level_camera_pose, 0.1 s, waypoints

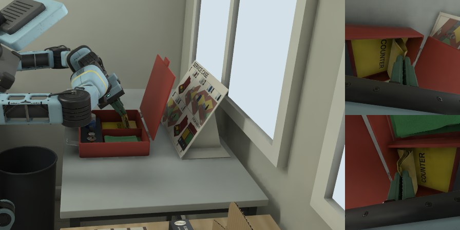R -156 599 1569, 53 80 27, -79 58 -17, 3. L -177 599 1652, 60 80 -3, 79 -58 17, 3. Base. Camera 1533, 3 36 93, 100 -7 0
R461650642553580527421558483003 L456650663560580497579442517003 B500500500

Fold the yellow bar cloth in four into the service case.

R459652642553580528421559483002 L453652663560580497579442517001
